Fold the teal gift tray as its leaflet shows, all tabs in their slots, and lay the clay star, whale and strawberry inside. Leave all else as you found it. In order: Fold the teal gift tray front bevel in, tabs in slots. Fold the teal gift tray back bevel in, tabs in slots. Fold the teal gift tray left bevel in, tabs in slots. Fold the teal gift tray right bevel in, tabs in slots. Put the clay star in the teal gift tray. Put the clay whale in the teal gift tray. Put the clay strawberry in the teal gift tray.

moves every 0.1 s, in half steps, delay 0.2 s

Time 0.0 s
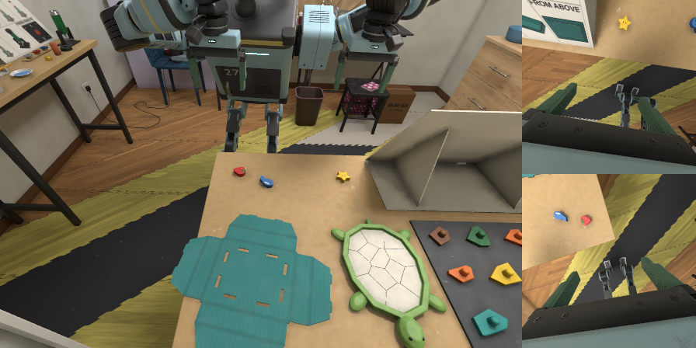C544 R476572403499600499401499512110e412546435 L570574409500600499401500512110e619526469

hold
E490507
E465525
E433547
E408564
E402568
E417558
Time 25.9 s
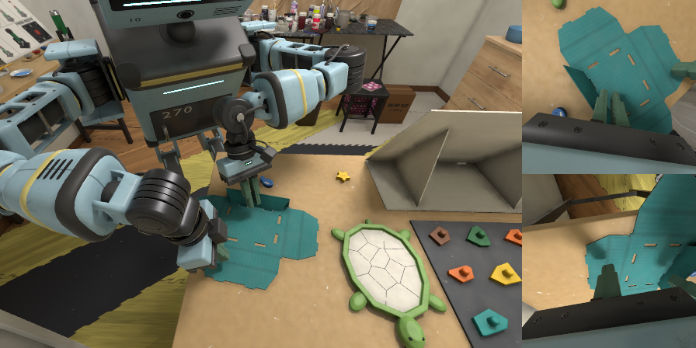C544 R484618308529595508492494599000e391564319 L499615340519592467415499447001e553557400

R510502462497516519500 L498508492489532487500
R513504464497516519500 L499510493491532488500
R516504468497516519500 L498510495491532488500e510494508
R514506474497516519500e561496513 L499510497491532488500
R511506483497516519500e558492516 L500506500491532488500
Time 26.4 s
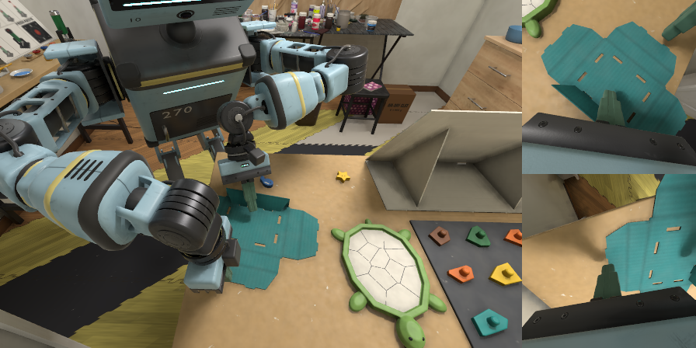C544 R487619297511599502510497599000e408561321 L499617338517586451403507478000e555557401

R510500490496516516500e549492515 L500500500491530488500
R504510497499510511500e529500509 L499506502495518493500
Le505508503
hold
L500500500500500500500
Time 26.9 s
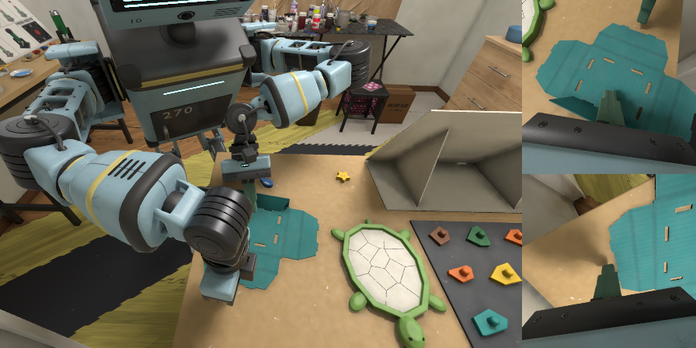C544 R489620294500600500521500598000e418560324 L499618338513581443401514497000e557556404

R500500500 L502502501
R498512499 L502512501
R497524501 L504522500
R499524502 L503528499
R502518505 L501530498
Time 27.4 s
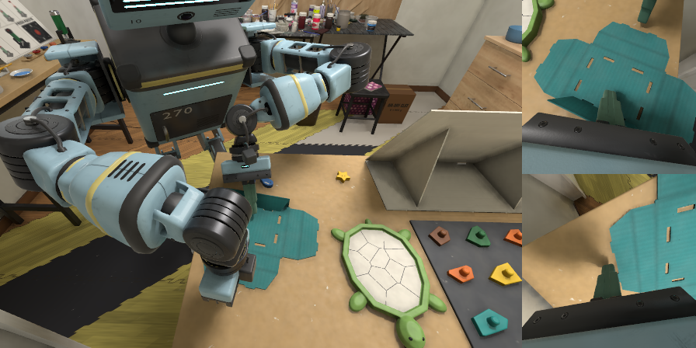C544 R488623294500600500521500598000e417562324 L499620338513581443401515497000e558558404

R501510510 L500524500500500500500
R501506510
R502498505
R502494505 L500524500
R502488505
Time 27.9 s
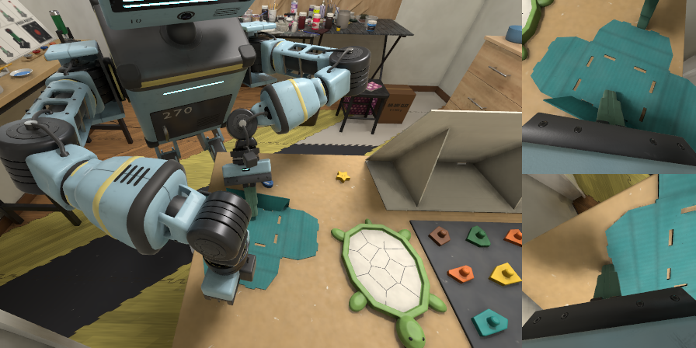C544 R489625296500600499521501598000e417563324 L499622338514580441401515497000e558560404

R502484505
R502480508
R503476511
R504474514
R503474515
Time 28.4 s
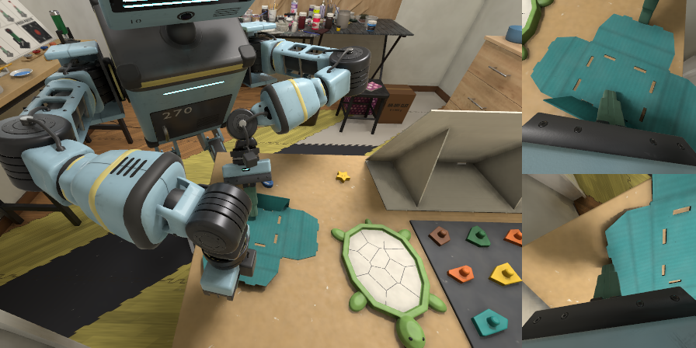C544 R489621296500600498521501598000e416561324 L499622338514580441401515497000e558560404

R504476518
R504478518
R503480511
R503486504504500500500
R502492508513500498500
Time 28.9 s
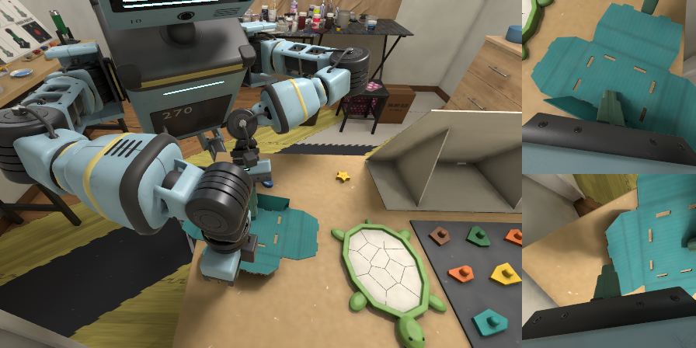C544 R489614299500600498521502598000e416557324 L499622338514580441401515497000e558560404

R504500514521500495540
R504510509523500495540
R502518501523500496540
R501530498515500497533
R502538501508500498500
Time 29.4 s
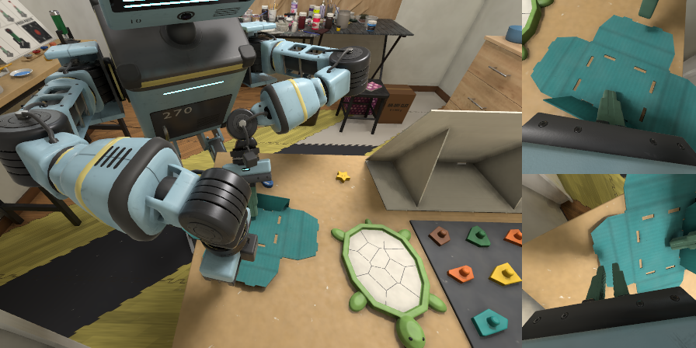C544 R490614302503599515521485597028e417560324 L499622338514580441401515497000e558560404

R503538504
R503534506
R503512511
R504486514
R503466515
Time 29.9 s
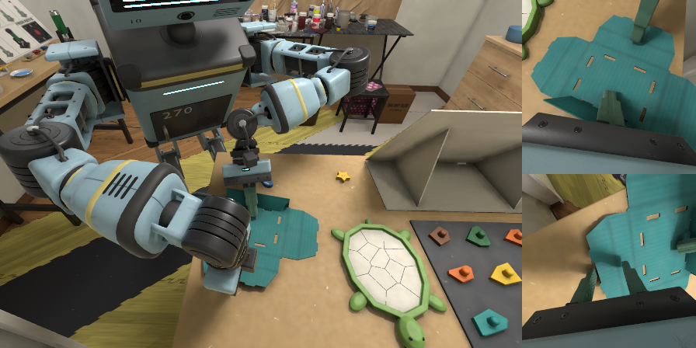C544 R490622304504598518521481596046e417565324 L499622338514580441401515497000e558560404

R505466521
R506472526
R506482526499498502500
R506496519
R503508511502498501460
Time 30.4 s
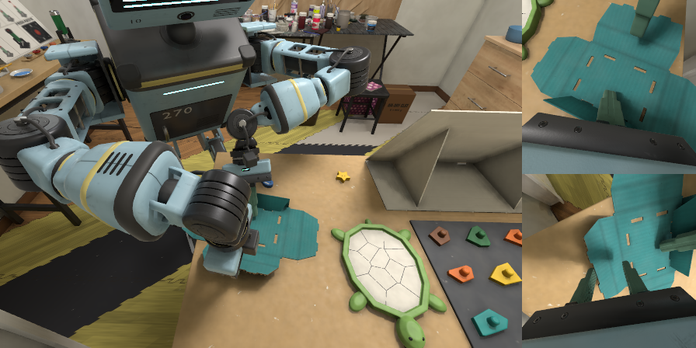C544 R491614307504599517521483596048e416561324 L499622338514580441401515497000e558560404

R502512508504500500460
R502510508504500500460
hold
hold
hold
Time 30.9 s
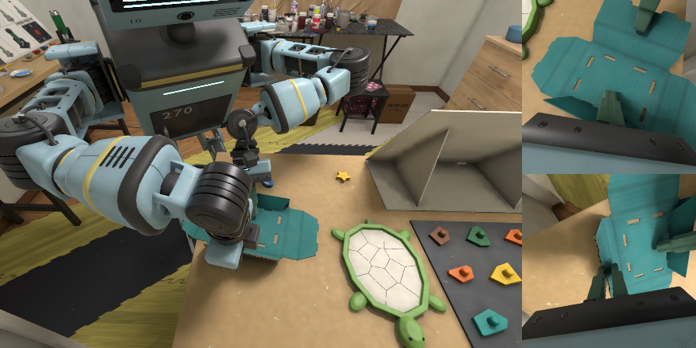C544 R491614309504599516521484596007e416560324 L499622338514580441401515497000e558560404

hold
hold
R500510496489500503500
R499516493477500505500
R499522490471500507500
